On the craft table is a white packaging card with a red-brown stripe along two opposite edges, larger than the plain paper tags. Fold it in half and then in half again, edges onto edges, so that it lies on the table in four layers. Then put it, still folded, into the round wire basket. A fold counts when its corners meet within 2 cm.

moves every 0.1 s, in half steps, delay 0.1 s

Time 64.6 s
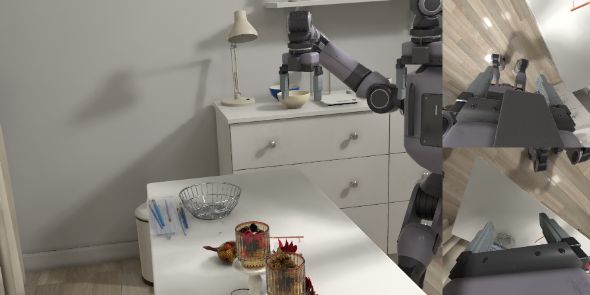C516 R552578646500600501581500441094e572545713 L612570571500600500420500560094e683529573

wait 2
R496502502498506501500
R490504507496514500500
R483510512493520499500
R476514515490528498500
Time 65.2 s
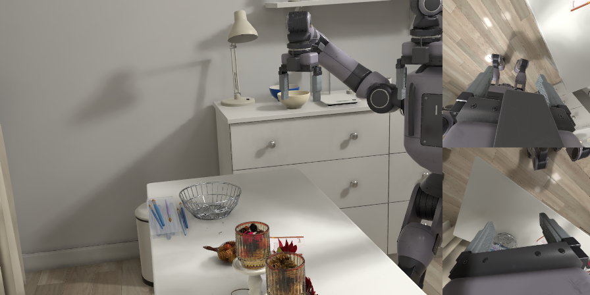C516 R550579647500600499576499435094e571548715 L612570571500600500420500560094e683529573

R470518515488538497500
R465524515486544493500
R463532514485550491500
R461538510484554489500
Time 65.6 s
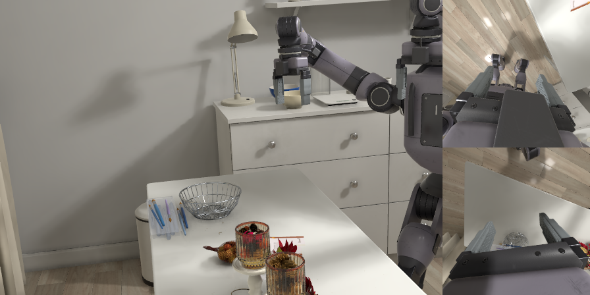C516 R543583651502599489555489417094e569557720 L612570571500600500420500560094e683529573

R463544505484556487500
R463550496483558486500e484564513
R465556485486558482500e477568503
R468558470487556480500e473570494
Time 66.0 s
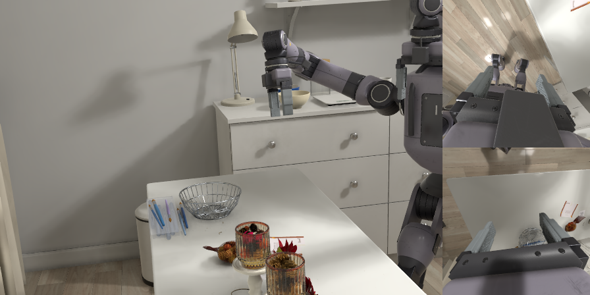C516 R535593652504597475514475404094e566570723 L612570571500600500420500560094e683529573

R473558457488556477500e468570481
R479556442490554478500e466566471
R486552428493550479500
R493546418494546481500e464552452
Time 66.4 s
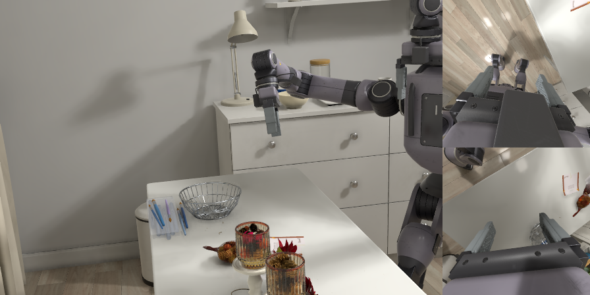C516 R530606642508593465470469410094e559584716 L612570571500600500420500560094e683529573

R499536411497544482500e467536444 Le501496497
R505528406498540486500e467522438
R507518396499540487500e464514428
R513510399500536491500e470504430
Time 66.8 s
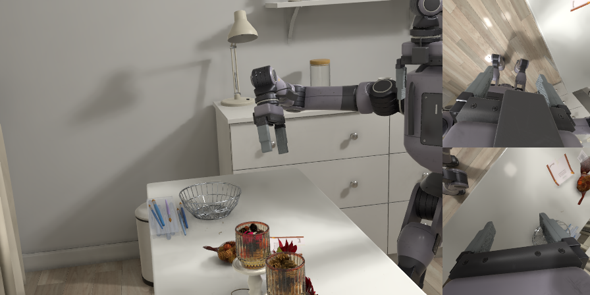C516 R529613627508592461444472422094e553590707 L612570572500600500420500560094e683528573

R514502411501532497500e477496436
R517496419500528500500e480484439
R516492426501526502500e484480444
R513488435500524504500e488476448 Le500500500
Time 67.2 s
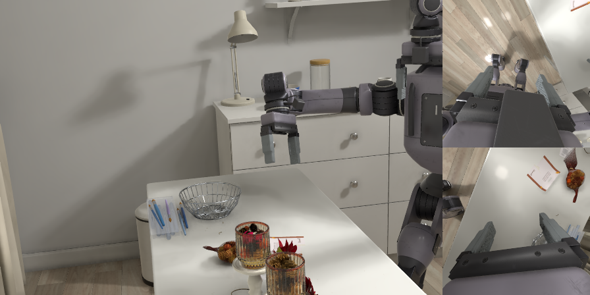C516 R532615605502592461424476439094e547588689 L612570571500600500420500560094e683529573

R512486442498522505500e493476455
R511486454498518505500e496476460
R508488464498514505500e498476470
R507490471498512505500
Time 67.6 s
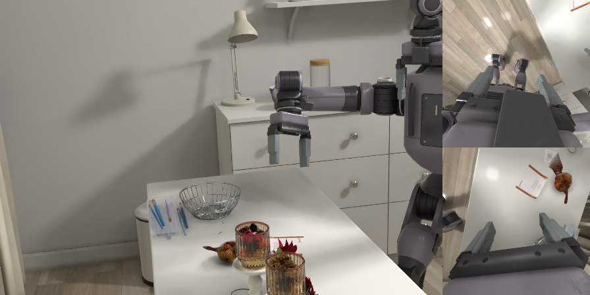C516 R534612593493592461417473452094e546583681 L612570571500600500420500560094e683529573

R505492481499508503500
R502496490499504503500
hold
R500500500500500500500
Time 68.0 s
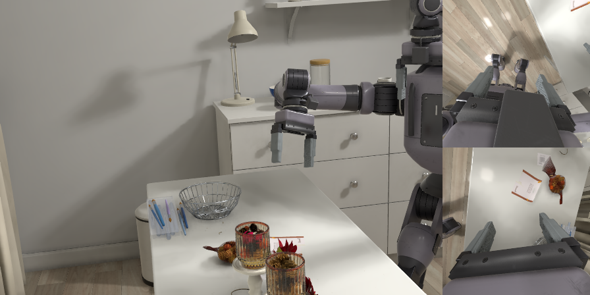C516 R535611589488591461415470456094e546581679 L612570571500600500420500560094e683529573

R500500500
hold
R500500496
R494504476500508496500
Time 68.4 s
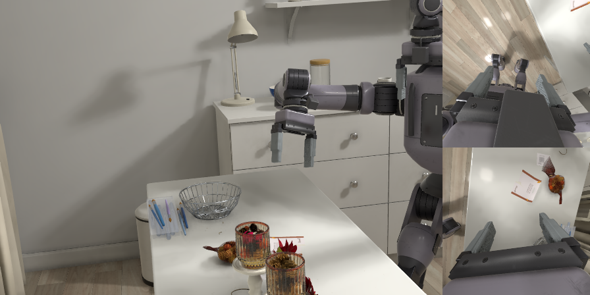C516 R535611589489591461415471456094e546581678 L612570571500600500420500560094e683529573

R486508454501516493496
R479516433502522488500
R478522420503526486500
R478528418502530484500
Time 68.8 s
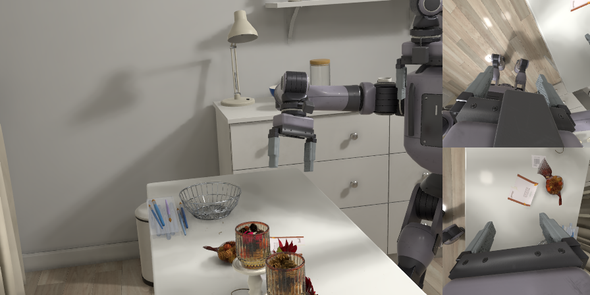C516 R533612581490592463410476465090e546581669 L612570571500600500420500560094e683529573

R479532422500530485500
R479538426500530485500
R479542433501530487500
R482548438503530486500
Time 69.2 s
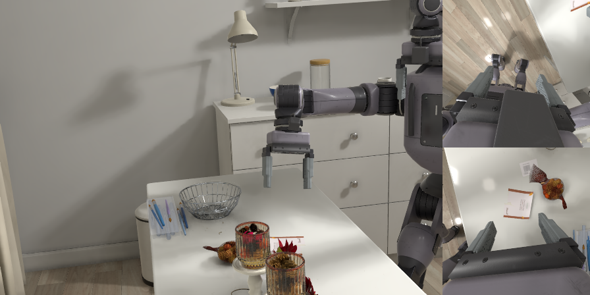C516 R528621563494594467401489487090e552583646 L612570571500600500420500560094e683529573

R482550444501530487500
R488544457500524489500
R491532474500518491500
R494516487
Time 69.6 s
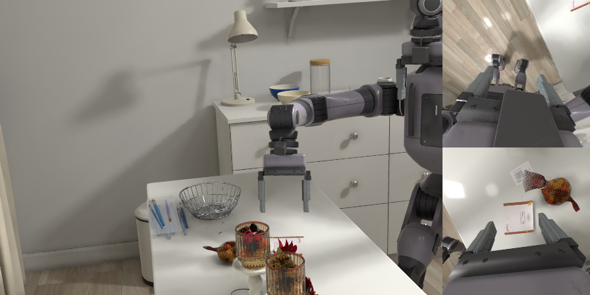C516 R525631553497595469400499506090e559585632 L612570571500600500420500560094e683529573

hold
hold
hold
hold
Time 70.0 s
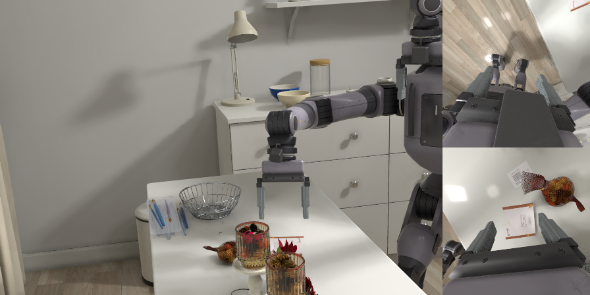C516 R524632552497595469400500509090e560585631 L612570571500600500420500560094e683529573

R501510508
R501522517502500499500
R500532526504500500500
R504538529506502499500
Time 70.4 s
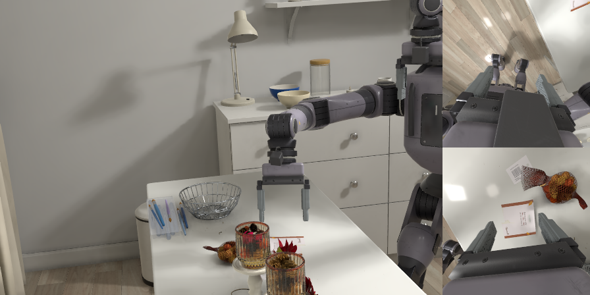C516 R525636555497596471400500509090e557588635 L612570571500600500420500560094e683529573

R503542527508502499500
R501544523508500499500
R501538513
R502534504502500499500
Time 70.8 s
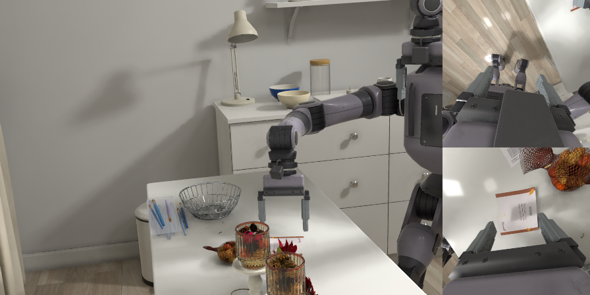C516 R525645560498597476400500509090e555591638 L612570571500600500420500560094e683529573

R500530500
R500528500
R500522500
R502516499
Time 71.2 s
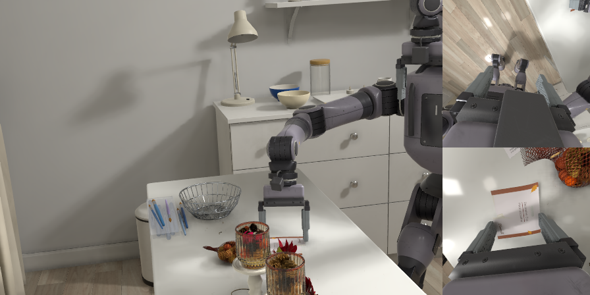C516 R525649560498597476400500510090e556594638 L612570572500600500420500560094e683529573

R508518508
R514520518503500501500
R523520534511500500500
R530522544520500500500e489494520
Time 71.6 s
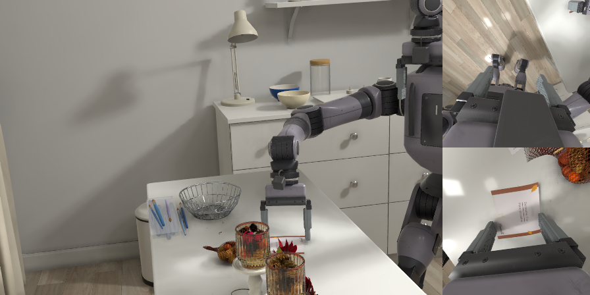C516 R528649563499597477400501510090e554594642 L612570572500600500420500560094e683529573

R534522548527500501500
R535522550529500501500
R530522544529500501500
R521524534524500500500
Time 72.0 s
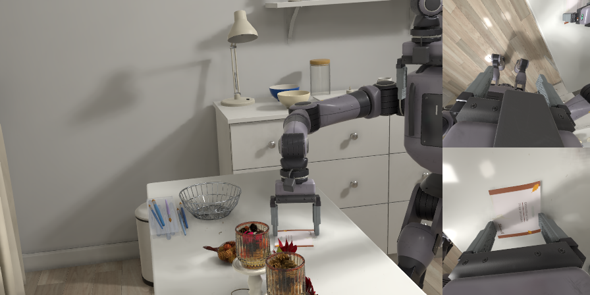C516 R535650571501600493401501510090e553592643 L612570572500600500420500560094e683529573

R510526518
R498528505508498503496
R496530502
hold
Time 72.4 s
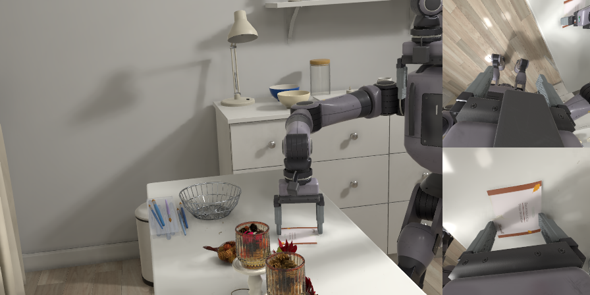C516 R536650572502600499401502510090e554591642 L613570572500600499420500560094e683529573

hold
R495530504502500504495
hold
hold
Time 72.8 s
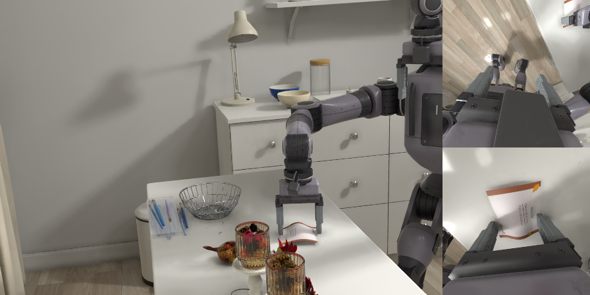C516 R537650572502600499400502510083e554591641 L613570572500600499420500560094e683529573

hold
R495520504502500504492
R495512504502500504490
R495510504502500504490
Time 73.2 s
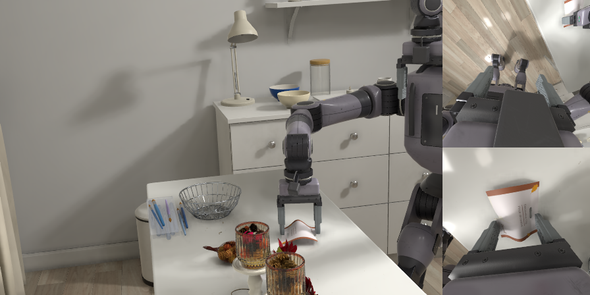C516 R537650572502600499400502509074e554591641 L612570571500600500420500560094e683529573

hold
hold
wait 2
R500502500500500500500
R500502500500500500503
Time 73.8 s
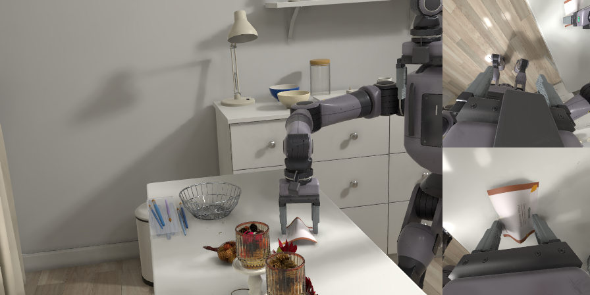C516 R536650572501600499400501509066e554591642 L612570571500600500420500560094e683529573

hold
hold
hold
R500502500500500500497
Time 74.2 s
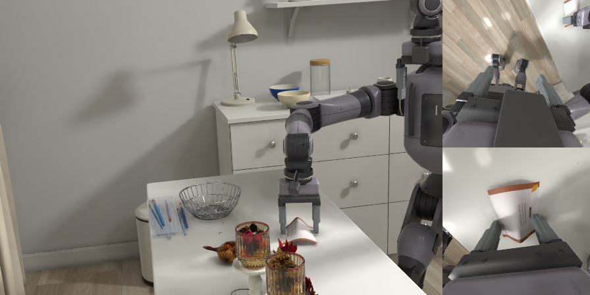C516 R536650572501600499400501509070e554591642 L612570571500600500420500560094e683529573

R500502500500500500490
R498502501501500502490
R494502502503500501490
R497502503503502501500
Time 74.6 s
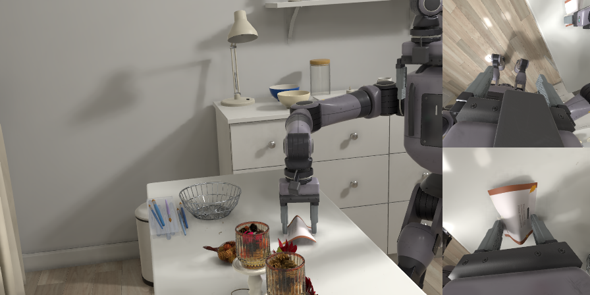C516 R536649573500600500400500509051e554591642 L612570571500600500420500560094e683529573

R499502503501502502490
R499500503500500500490
R498500501500500500490
R500500500502500499490
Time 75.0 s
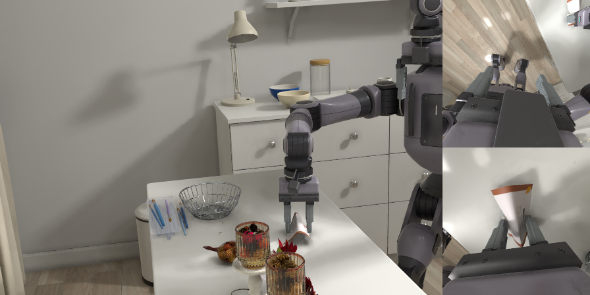C516 R536649573500600500400500510031e553591642 L612570571500600500420500560094e683529573

R500500500502500499490
R500500500500500500490
R500500500500500500490
R500500500500500500490
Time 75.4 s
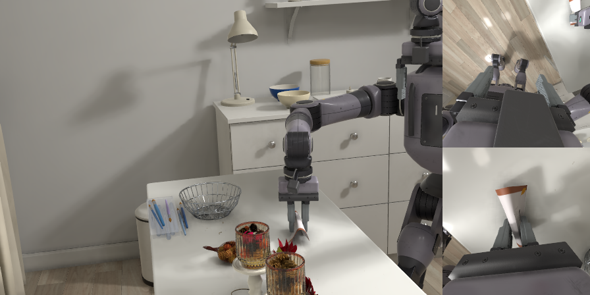C516 R536648573500600500400500510014e554590642 L612570571500600500420500560094e683529573

R502500499500500500529
hold
R500500500
hold
